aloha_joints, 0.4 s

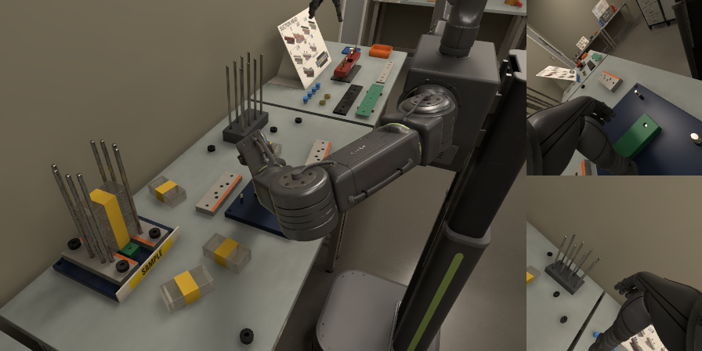R joints 6 122 18 116 109 -64 35, 435 -322 396, 0 0 -100, 100 0 0, 81, tips 13 -10 103, 18 89 104, 3 89 105, -11 90 102, -24 88 86. L joints 78 66 -98 118 106 -48 -56, 393 171 68, 4 -1 -100, 8 100 -1, 72, tips 13 3 104, 18 -82 106, 4 -81 105, -10 -82 102, -23 -81 89. Torso joints 757. Base. Camera 103 882 691, 33 -72 -61, -91 -42 1
[1.357, 1.158, -1.702, 2.067, 1.846, -0.841, -0.969, 0.90, 0.013, 0.003, 0.104, 0.018, -0.082, 0.106, 0.004, -0.081, 0.105, -0.010, -0.082, 0.102, -0.023, -0.081, 0.089, 0.111, 2.124, 0.311, 2.032, 1.899, -1.121, 0.618, 1.00, 0.013, -0.010, 0.103, 0.018, 0.089, 0.104, 0.003, 0.089, 0.105, -0.011, 0.090, 0.102, -0.024, 0.088, 0.086, 0.757, 0.000, 0.000, 0.000]

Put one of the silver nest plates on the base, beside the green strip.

[1.443, 1.178, -1.756, 2.082, 1.777, -0.766, -0.726, 0.89, 0.013, 0.003, 0.104, 0.018, -0.082, 0.106, 0.004, -0.081, 0.105, -0.010, -0.081, 0.102, -0.024, -0.082, 0.089, 0.110, 2.128, 0.316, 2.025, 1.906, -1.125, 0.614, 1.00, 0.013, -0.010, 0.103, 0.018, 0.089, 0.104, 0.003, 0.089, 0.105, -0.011, 0.090, 0.102, -0.024, 0.088, 0.086, 0.755, 0.000, 0.000, 0.000]
